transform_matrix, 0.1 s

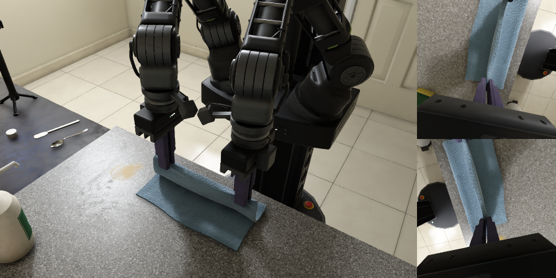R 558 -23 988, 1 0 -100, 100 0 1, 6. L 554 164 987, 1 0 -100, -100 0 -1, 7. Camera 976 359 1496, -65 -43 -62, -55 83 1
right matrix: 0.002 1.000 0.007 0.558 1.000 -0.002 0.001 -0.023 0.001 0.007 -1.000 0.988; gripper: 0.006
left matrix: 0.003 -1.000 0.013 0.554 -1.000 -0.003 0.001 0.164 -0.001 -0.013 -1.000 0.987; gripper: 0.007

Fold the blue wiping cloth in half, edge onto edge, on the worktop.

right matrix: 0.000 1.000 0.001 0.576 1.000 0.000 0.002 -0.022 0.002 0.001 -1.000 0.960; gripper: 0.008
left matrix: 0.002 -1.000 0.003 0.570 -1.000 -0.002 -0.002 0.166 0.002 -0.003 -1.000 0.958
